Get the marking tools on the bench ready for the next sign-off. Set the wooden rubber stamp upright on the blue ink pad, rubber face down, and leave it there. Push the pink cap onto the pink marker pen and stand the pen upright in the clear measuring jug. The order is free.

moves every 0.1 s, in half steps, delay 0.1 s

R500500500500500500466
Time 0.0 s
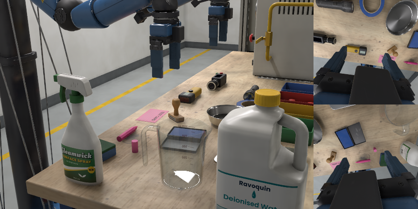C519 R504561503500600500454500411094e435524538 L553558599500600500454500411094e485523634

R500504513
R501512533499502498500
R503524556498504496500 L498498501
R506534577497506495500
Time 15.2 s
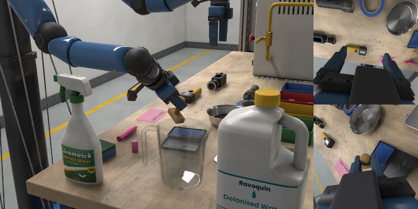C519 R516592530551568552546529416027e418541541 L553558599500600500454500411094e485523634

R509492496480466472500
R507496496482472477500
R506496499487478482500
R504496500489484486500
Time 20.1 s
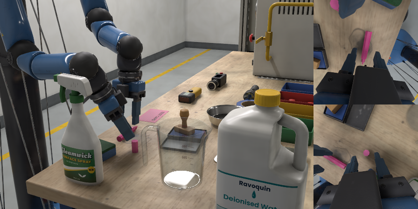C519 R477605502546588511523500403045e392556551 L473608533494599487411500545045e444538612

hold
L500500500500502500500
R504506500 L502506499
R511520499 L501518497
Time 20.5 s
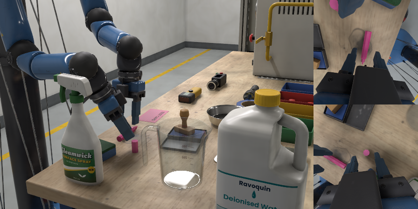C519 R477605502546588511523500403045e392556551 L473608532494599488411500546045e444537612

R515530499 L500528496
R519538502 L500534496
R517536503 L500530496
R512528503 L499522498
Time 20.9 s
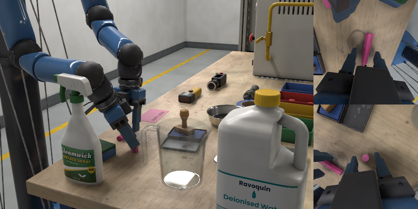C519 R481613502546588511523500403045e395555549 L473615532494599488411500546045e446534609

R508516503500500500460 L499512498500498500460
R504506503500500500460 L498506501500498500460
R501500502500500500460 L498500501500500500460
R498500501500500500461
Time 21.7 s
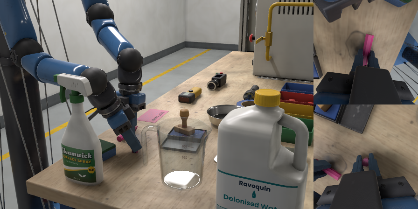C519 R482616503546588511523501403018e396554549 L473617531494599488411500546016e446533608

R500490500 L500490500
R501472497 L502470504
R502452495 L501452511
R501440493 L497440521
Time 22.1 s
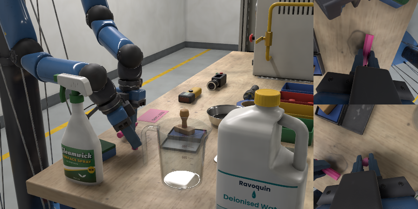C519 R482610502546588511523501403018e396554549 L473611532494599488411500546016e445537611

R500442491 L495444527
R501456493 L495456522
R502474495 L497474512
hold
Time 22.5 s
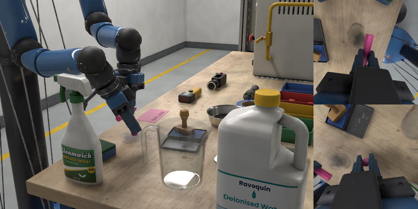C519 R482600501546588511523501403018e396554548 L473601537494599487411500546016e443542617

hold
hold
L500498500
hold
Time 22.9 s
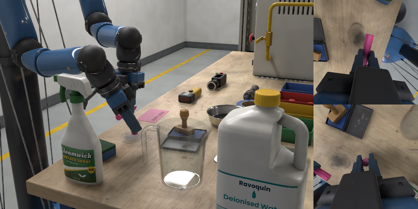C519 R483600500546588511523501403018e397554547 L473601537494599488411500546016e443542616

hold
R501498502 L499498503
hold
L500498500
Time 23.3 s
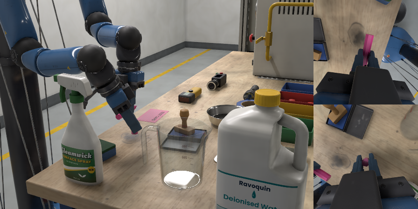C519 R483600500546588511523501403018e397554547 L473601537494599488411500546016e443542617

R498498501
hold
R498496501501502497500 L500498500498498501500
R496484506501506488500 L503494496499490507500
R493466512503510479500 L506488495502480513500
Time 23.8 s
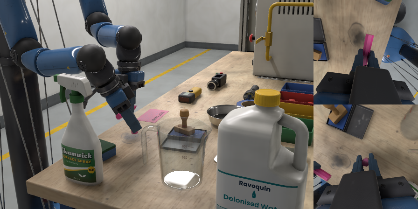C519 R483599501548587511522501402018e395555549 L473601537493599487410499544016e443541616

R491446518507516465500 L510480488501468520500
R489430523508520454500 L512474483501458524500
R484420526509522449500 L514472482502452526500
R483416524509522449500 L515472481500452527500
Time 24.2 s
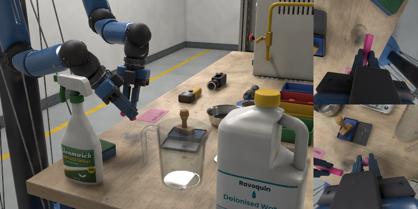C519 R480586505571570507509501400018e381560559 L475596534481597485403484518016e449536613

R482416522510522448500 L517470480501452529500
R482418522509522446500 L516470479501452529500
R481418520509524446500 L515470477501452529500
R484416521509524449500 L516470479501450529500
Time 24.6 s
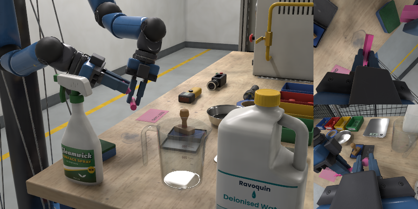C519 R476567510593537496493508401018e368561573 L479590529468591476409463482016e456531611

R494428519508520452500 L516470479501452529500
R504446513507516459500 L517470476500452527500
R517478507506512475500 L519470475500452527500
R526504503502506490500 L522470476501452529500
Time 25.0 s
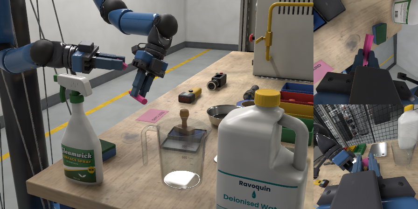C519 R475553513598506483483517403018e362560580 L482583524460584462432446451016e460529611

R518508500 L523470478501450529500
L522470476501450529500
L521468479501452529500
L521466479502452526500
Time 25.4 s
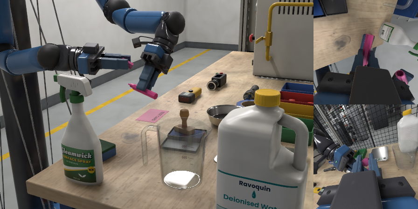C519 R479555513598504482481518403018e362561579 L488577519460575448469435431016e462529613

L520468477502452526500
L521470474500452527500
L521474479499458525500
L516478483500464522500
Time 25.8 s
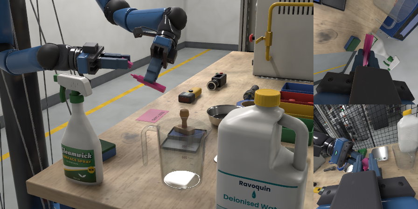C519 R478555513598504482482518403018e362561579 L492570513467568435509433426016e462530614

L514482489502472517500
L510488493501480511500
L505492497500488504500
hold
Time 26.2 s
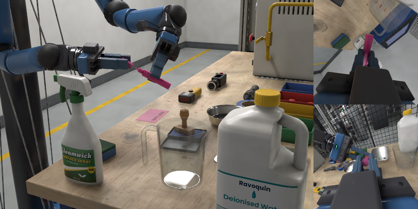C519 R478555513598504482482518403018e362561579 L495567511472565429531436430016e461532615

hold
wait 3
R500500500 L500500500
L500502500
hold
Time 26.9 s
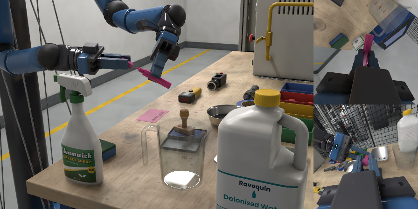C519 R478555513598504482482518403018e363561579 L495567511473565429531436430016e461532615

hold
hold
R515506495
R530512492
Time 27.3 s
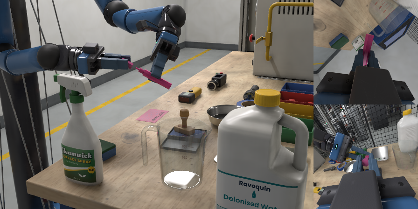C519 R480555513598504482481518403018e363561578 L495567511473565429531436430016e461532615

R529510495
R521508497500500500500
R511504499
R504502500
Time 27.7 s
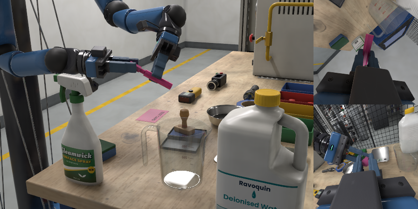C519 R484557512598504482482518403018e366561575 L496567511474565429531436430016e461532615

R501502497
R500504496 L491496500499502503500
R505500496
R508494498
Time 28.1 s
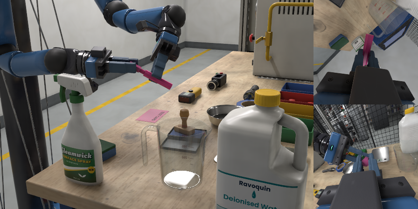C519 R484557511598504483482518403018e366561575 L496567511474565428532436430016e461532615

R509494505
R504500509
R500506509
R498510505
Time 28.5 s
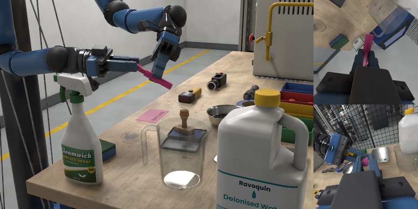C519 R484556512598504482481518403018e366561575 L496567511473565429531436430016e461532615

R501508497 L495496498
R505506491
R512506492
R517506498
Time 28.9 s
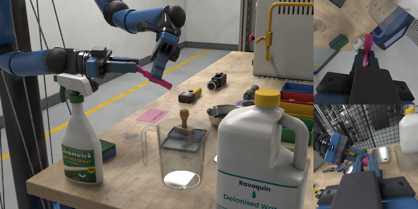C519 R485557512598504483482518403018e367561575 L496567511475565428532436430016e461532615

hold
hold
hold
hold
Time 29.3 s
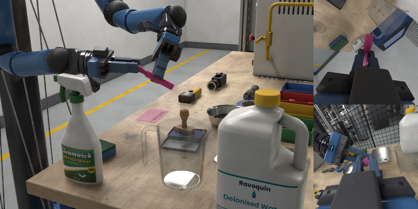C519 R485557512598504482482518403018e367561574 L497567511475565428532436430016e461532615

R496498500
R485490501
R487492502
hold
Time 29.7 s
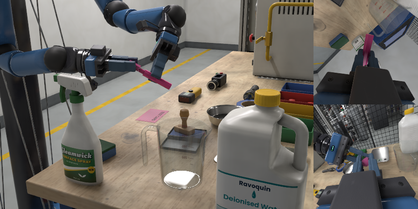C519 R483556512598504482482518403018e365561576 L495567511473565429532436430016e461532615

R498498501
R500498500
hold
R503504501
R505508502
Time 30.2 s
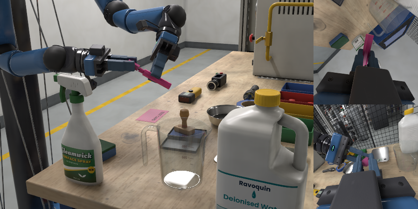C519 R483556512598504482482518403018e365561576 L495567511473564429532436430016e461532615

hold
hold
R499502498
R497504495
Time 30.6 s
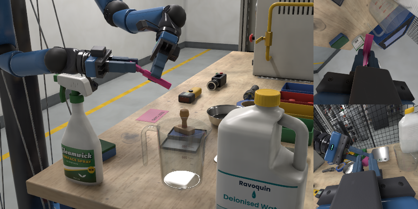C519 R484557512598504482482518403018e366561575 L495567511473564429532436430016e461532615

R500498496
R504492498
R504492505
R503496510
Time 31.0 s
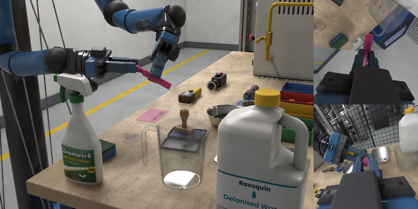C519 R484557512598504482482518403018e366561575 L495566511473564428532436430016e461532615

R498502510
R496506506
R496506497
R500504491
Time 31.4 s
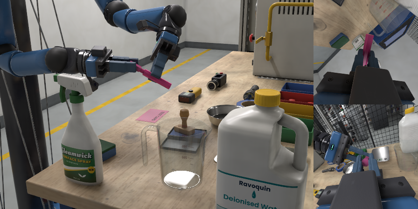C519 R484557513598504482481518403018e365561576 L495567511472565429531436430016e461532615

R508502494
R512502501
R508500503
hold
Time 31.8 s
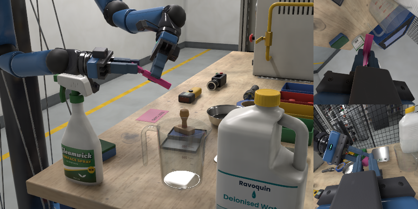C519 R485558512598504482482518403018e367561574 L495567511473565429532436430016e461532615

hold
hold
R506504499
R514510497
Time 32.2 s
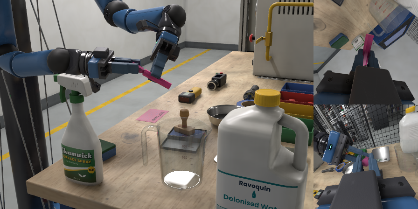C519 R486558512598504482482518403018e367561574 L495567511473564429532436430016e461532615

R519512497
R519512497
hold
hold
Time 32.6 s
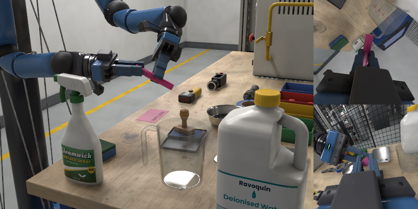C519 R488559512598503483482518403018e368561573 L497568511474565428532436430016e461531615

hold
R500502500
R492498502
R489494501
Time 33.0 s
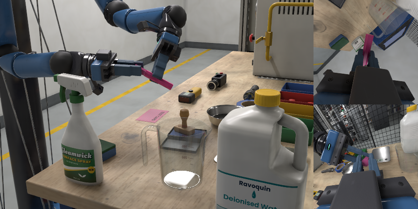C519 R487559512598504482482518403018e367561574 L496567511473565429532436430016e461532615

R489494501
L500498500
hold
R496498502
hold
L504500500499500498523
hold
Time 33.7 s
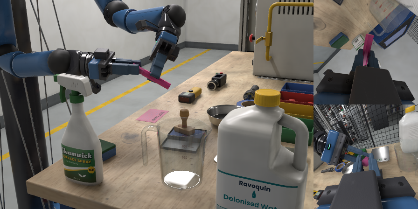C519 R486558512598504482481518403018e367561574 L495567511472564429531436430016e461532615

hold
hold
hold
hold
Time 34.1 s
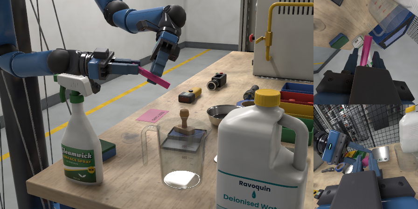C519 R485558512598504482482518403018e367561574 L495567511473564429531436430039e461532615

R498498501 L499498503
R494492496501500502500 L503488512
R493488490503502505500 L512478525
R500490478504504513500 L518470540500498500500
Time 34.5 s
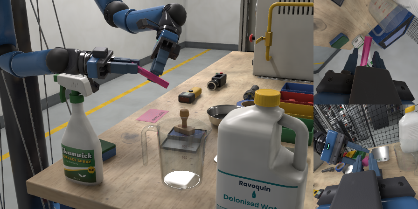C519 R485557511598506482481519404018e367561574 L496564514473564429531436430039e461533617

R512494465504506522500 L520468550
R523496455507508528500 L523476551501496502500
R527496447510512533500 L526486543501494502500
R533494435511514541500 L521496534500494500500
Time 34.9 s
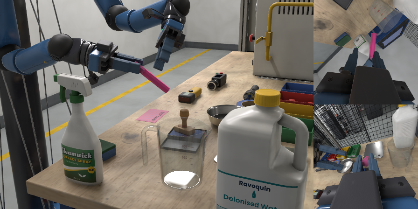C519 R489556502593527477471519406018e376561566 L501559525475565428534436431039e462537623

R536492424513516549500 L513500522500496500500
R534490419514516551500 L506502513
R534488419514516551500
R534490419512516552500
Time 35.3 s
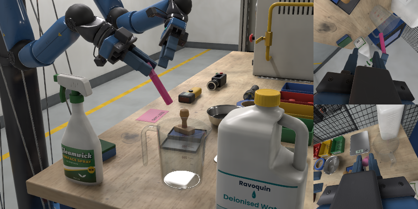C519 R497554484573562471454514412018e399553547 L503559528476565427535436432039e462539625

R533490422512516552500
R528490435512514543500
R521488447509512536500
R513488463505508524500
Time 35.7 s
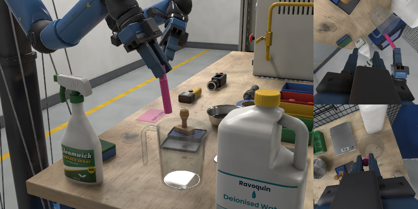C519 R503553469545585471442503419018e420535532 L503559528476565427535436432039e462539625

R507488479503504514500
R503494492502502508500
R499496498
hold
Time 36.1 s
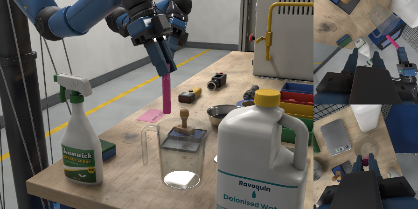C519 R504551466538588472440500420018e424529528 L503559528476565427535436432039e462539625

hold
R517502489
R533510477
R540528474
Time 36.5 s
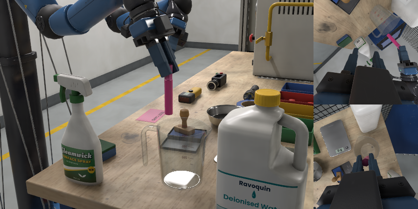C519 R508552463538588472440500420018e426525527 L503559528476565427535436432039e462539625

R538548477499500498500
R522566487
R505578497
R498582501
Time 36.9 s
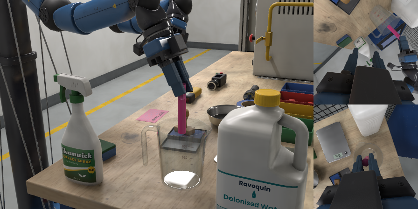C519 R513567460538588472440501420018e428523526 L503559528476565427535436432039e462539625

R498582501
R499584498
R499580498
R499564503
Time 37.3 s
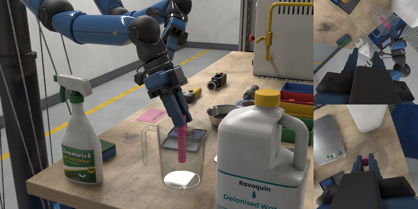C519 R513585459538588472440501420018e429522525 L503559528476565427535436432039e462539625

R502548504
R501532502
R498520501
R498510501
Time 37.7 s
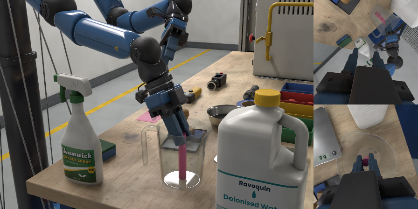C519 R514593460538588472440501420018e431518524 L503559528476565427535436432039e462539625

hold
hold
hold
R498504501501500502515
